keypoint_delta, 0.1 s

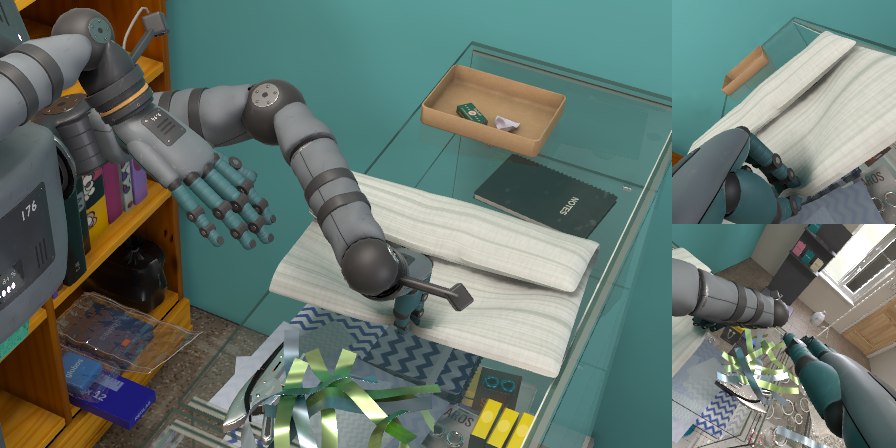R -131 785 953, 0 100 0, 89 0 -45, 29, tips 55 104 75, 27 143 97, 4 153 102, -18 145 97, -40 121 88. L 137 1012 1031, 4 99 10, -39 11 -91, 4, tips 15 -31 125, 24 -49 125, 6 -52 126, -10 -40 66, -21 -39 60. Camera 2009, 3 64 77, 100 -4 0

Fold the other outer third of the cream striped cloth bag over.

R500500500504500498496500502t501501499i500500501m500500500r500500500l499502497 L500501500501500505498501497t501487496i499506498m500505497r500500500l500500500
